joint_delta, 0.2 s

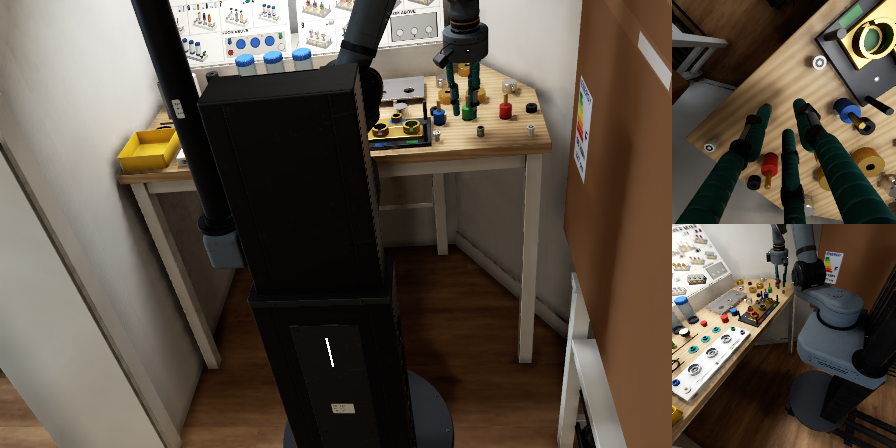R joints 21 23 26 110 -13 51 -59, 455 -291 893, 0 0 -100, -4 100 0, 34. Torso joints 712. Base. Camera -928 -237 1632, 78 18 -60, 11 -98 -15

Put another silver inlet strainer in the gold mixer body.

R526500521478502497470500
